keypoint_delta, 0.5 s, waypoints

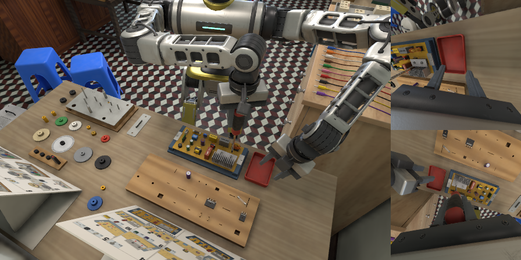R 102 477 421, 1 100 0, -100 1 -10, 29. L 212 622 356, -31 94 15, 64 32 -70, 50. Base. Camera 673, -2 77 64, 100 2 0

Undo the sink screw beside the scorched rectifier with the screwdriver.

R501513500471501490529500509 L500500500 B500500500
